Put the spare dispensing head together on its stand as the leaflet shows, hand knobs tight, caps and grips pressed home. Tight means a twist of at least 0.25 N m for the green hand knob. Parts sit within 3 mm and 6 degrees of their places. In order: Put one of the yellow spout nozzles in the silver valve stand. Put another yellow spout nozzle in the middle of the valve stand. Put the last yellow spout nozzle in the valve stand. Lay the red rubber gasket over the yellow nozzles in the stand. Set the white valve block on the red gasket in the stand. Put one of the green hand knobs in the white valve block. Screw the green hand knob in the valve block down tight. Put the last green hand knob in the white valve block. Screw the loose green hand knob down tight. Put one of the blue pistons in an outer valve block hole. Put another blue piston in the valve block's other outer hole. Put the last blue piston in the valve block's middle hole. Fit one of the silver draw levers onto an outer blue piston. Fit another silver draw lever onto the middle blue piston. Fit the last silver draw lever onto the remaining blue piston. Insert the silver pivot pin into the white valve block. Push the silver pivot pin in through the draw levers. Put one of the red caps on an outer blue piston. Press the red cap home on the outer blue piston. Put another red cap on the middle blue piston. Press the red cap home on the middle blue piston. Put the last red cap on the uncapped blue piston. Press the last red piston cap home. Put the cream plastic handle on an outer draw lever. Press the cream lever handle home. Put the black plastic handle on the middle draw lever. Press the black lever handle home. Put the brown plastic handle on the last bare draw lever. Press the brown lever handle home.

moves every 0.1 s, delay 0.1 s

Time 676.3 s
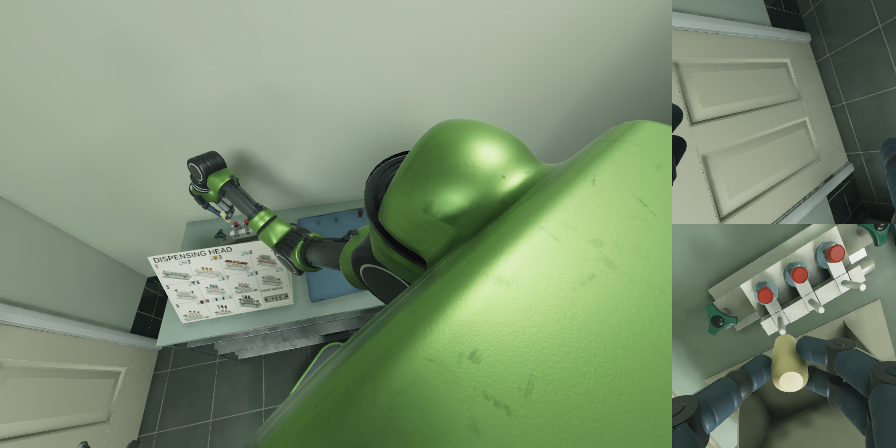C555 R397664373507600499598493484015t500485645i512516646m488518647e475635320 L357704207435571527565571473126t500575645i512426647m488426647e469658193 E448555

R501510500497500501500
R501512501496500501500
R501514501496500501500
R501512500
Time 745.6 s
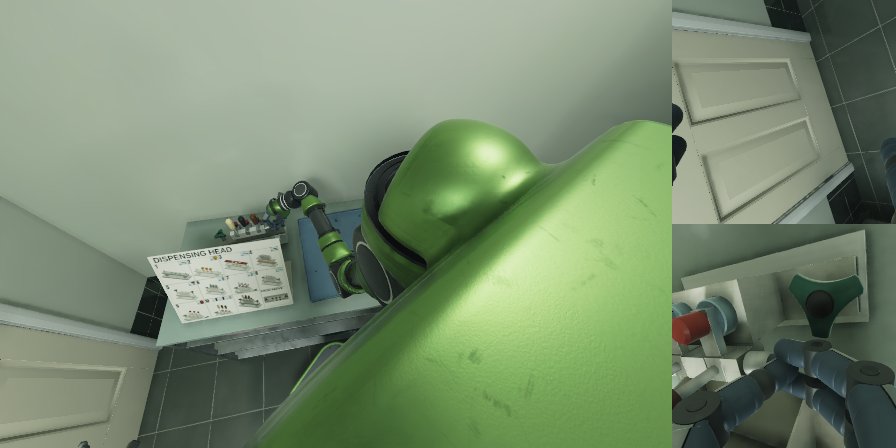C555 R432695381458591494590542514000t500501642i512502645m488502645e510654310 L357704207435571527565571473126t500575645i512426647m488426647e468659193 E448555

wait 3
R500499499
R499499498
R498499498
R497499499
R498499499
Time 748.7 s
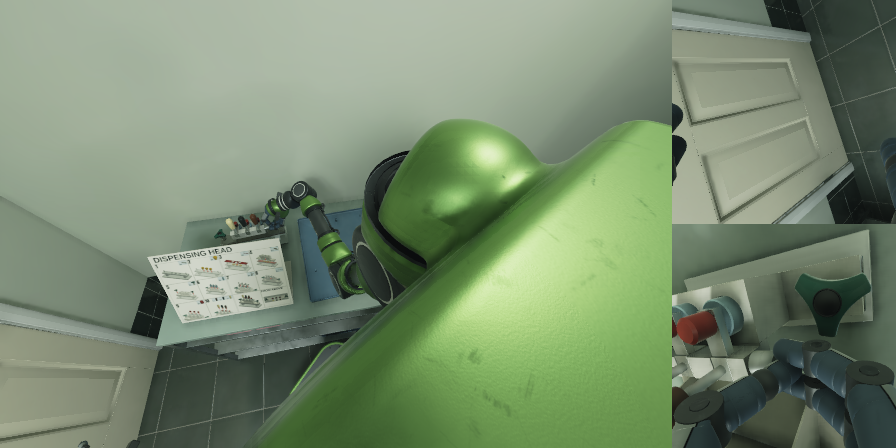C555 R432693383458591496590542511000t500503641i512502645m488502645e511653309 L356703209435571527565571472126t500575645i512426647m488426647e467657195 E448555

R526481504505504502500
R525472504506503502500
R524466505505501501500
R522465506504500499500i500485492m500485492
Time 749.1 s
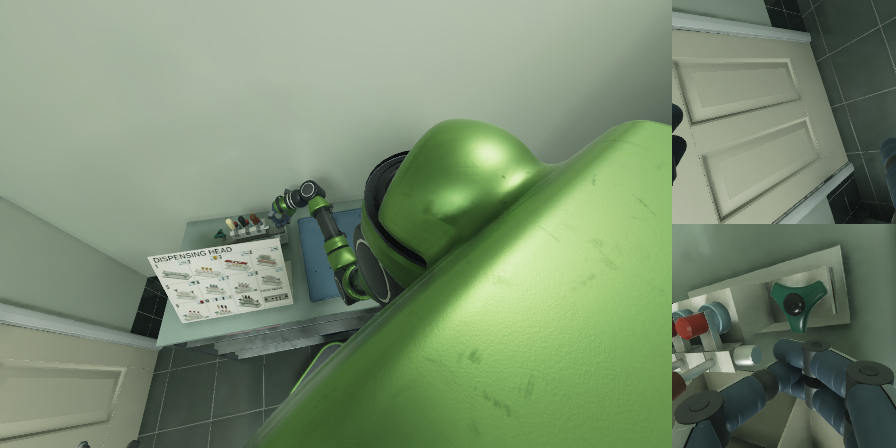C555 R440687385456590503589544510000t500503641i512502645m488502645e514655306 L357703209435571527565571472126t500575645i512426647m488426647e467657195 E448555

R523466507502498498500t500506495i500492495m500492495
R525469508500498496500t500497501i500500499m500500499
R529472509498498495500t500480504i500515502m500515502
R532475510497499494500t500487504i500508502m500508502
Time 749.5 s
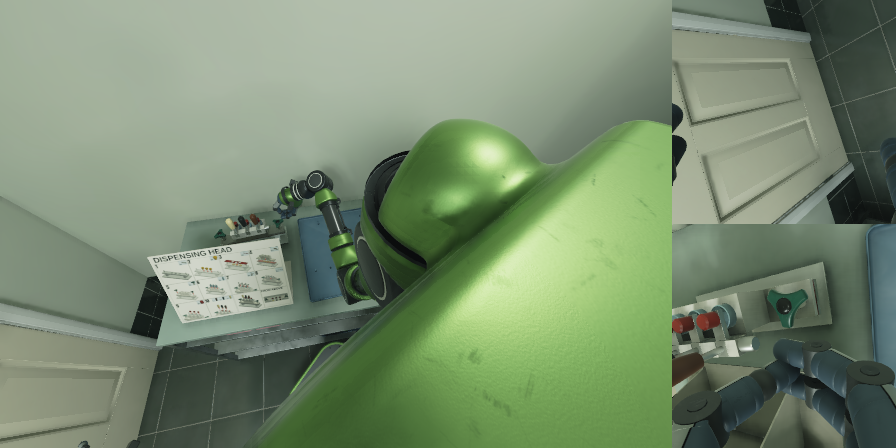C555 R448678386458591504590541513000t500501641i512503645m488503645e515655307 L357704207435571527565571473126t500575645i512426647m488426647e468659194 E448555

R534477510497499493500t500481504i500515502m500515502
R534478510496499492500t500493502i500505501m500505501
R534479510496500492500t500488500i500512500m500512500
R533480511496500492500t500496500i500504500m500504500
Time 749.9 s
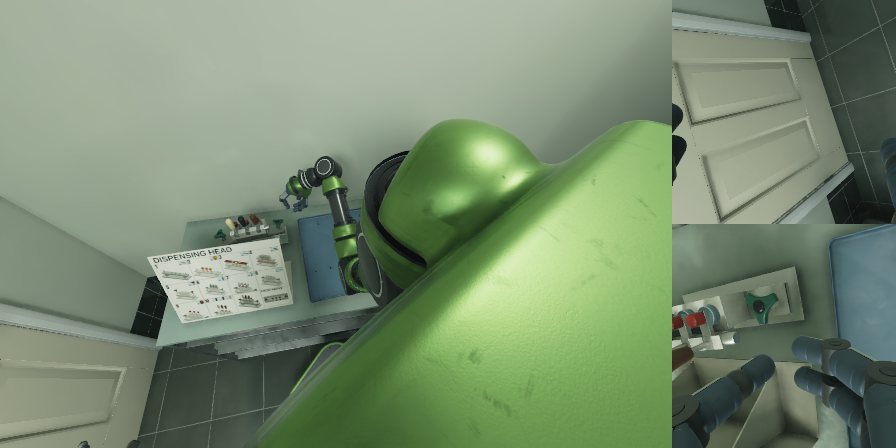C555 R459669391465594501593535512015t500483645i512515647m488515647e515652315 L356703209435571527565571472126t500575645i512426647m488426647e467657195 E448555

R531481510497501493500t500489500i500511500m500511500
R528482509498501494500t500496500i500504500m500504500
R522485507499501496500t500489500i500511500m500511500
R517487505499501497500t500484500i500516500m500517500
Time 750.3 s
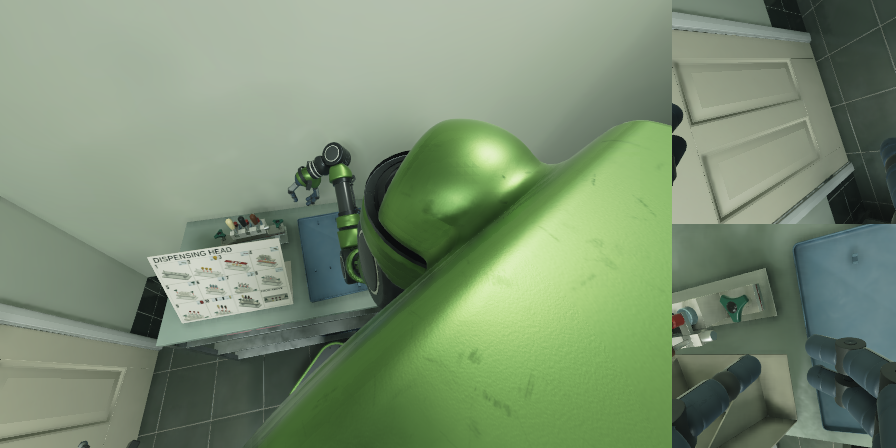C555 R469663394472596498595528510033t500474645i512524647m488524647e517650320 L356703209435571527565571472126t500575645i512426647m488426647e467657195 E448555

R512491503500501498500t500477500i500524500m500524500
R508494502t500474500i500527500m500527500
Rt500473500i500526500m500528500
Rt500473500i500528500m500528500
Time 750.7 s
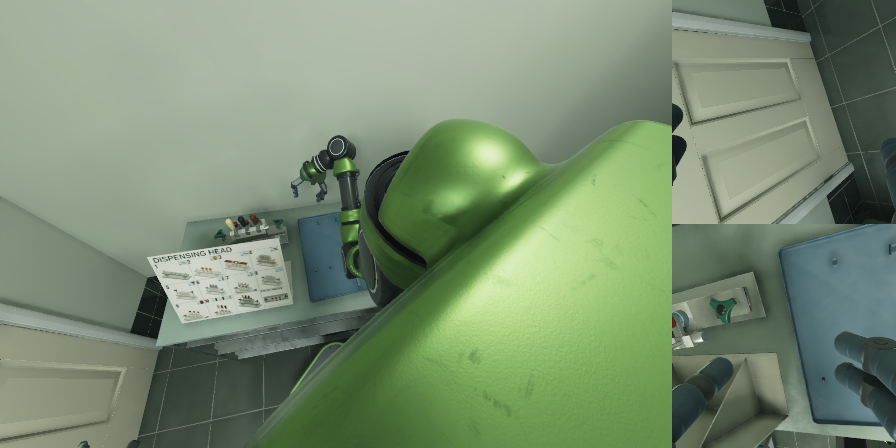C555 R473661396474596498596526509085t500448646i512550647m488550647e517649322 L356703209435571527565571472126t500575645i512426647m488426647e467657195 E448555

Rt500483500i500520499m500519499
Rt500489499
Rt500496499
hold
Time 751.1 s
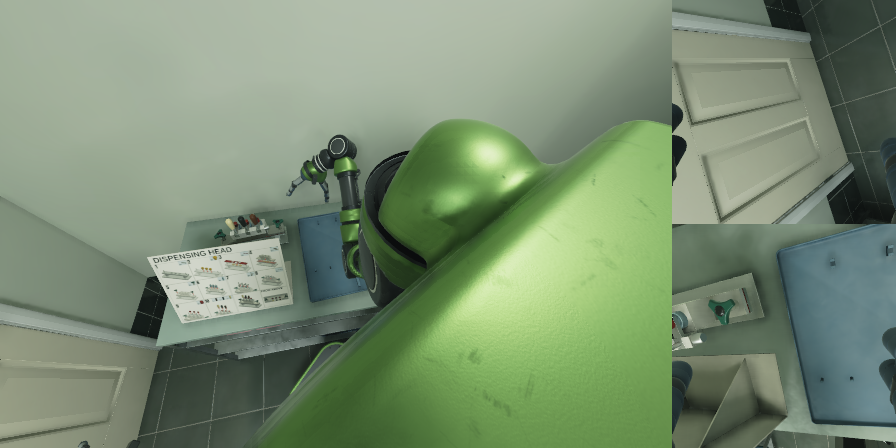C555 R473661396474597498596526509126t500426646i512573647m488573647e517649322 L356703209435571527565571472126t500575645i512426647m488426647e467657195 E448555

hold
hold
hold
hold
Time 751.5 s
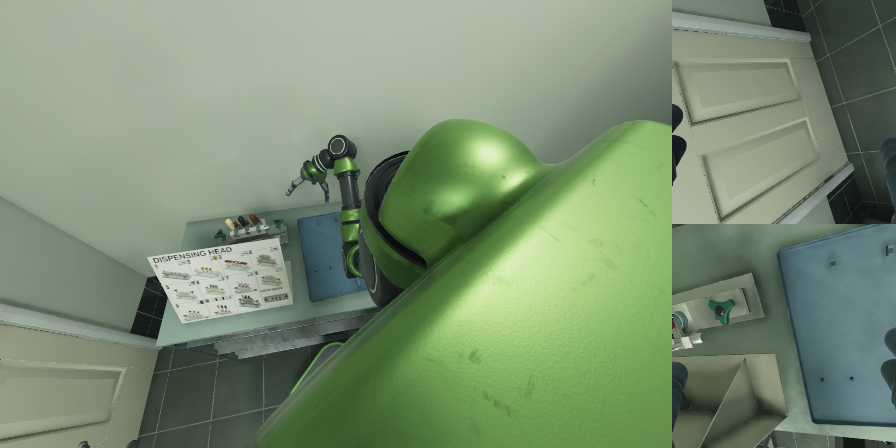C555 R473661396474597498596526509126t500425645i512574646m488574647e517649322 L356703209435571527565571472126t500575645i512426647m488426647e467657195 E448555

hold
hold
hold
hold
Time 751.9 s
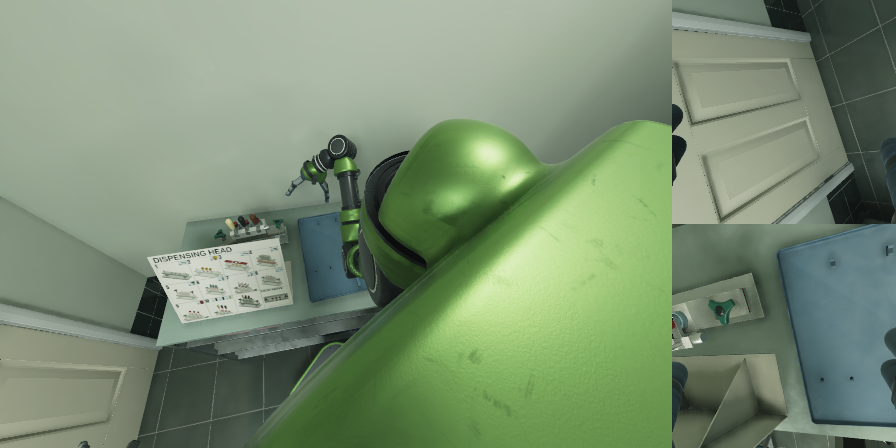C555 R473661396474597498596526509126t500425645i512574646m488574647e517649322 L356703209435571527565571472126t500575645i512426647m488426647e467657195 E448555

done
